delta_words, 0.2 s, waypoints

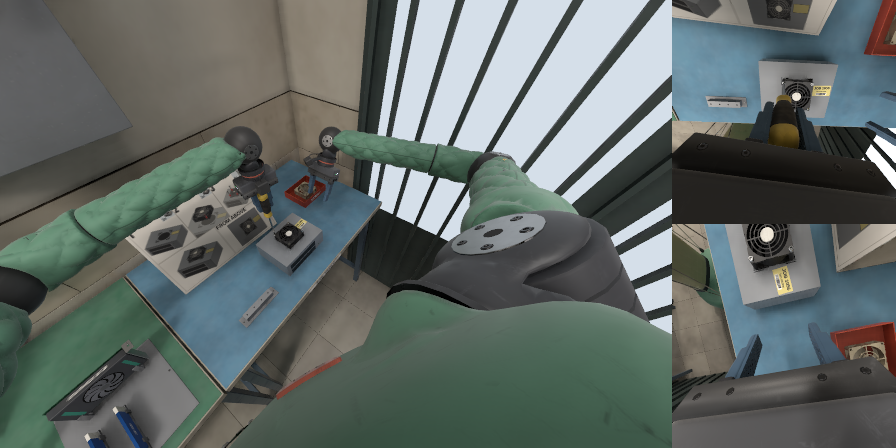R -69 604 650, -26 91 -34, -81 -1 58, 66. L -225 511 500, 1 100 -1, 72 0 69, 29. Base. Head -38 50. Camera 768, 0 77 64, 100 0 0

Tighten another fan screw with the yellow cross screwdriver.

R right 0 tipaway 0 L down 4 cw 35 close 29 B500500500 E502500
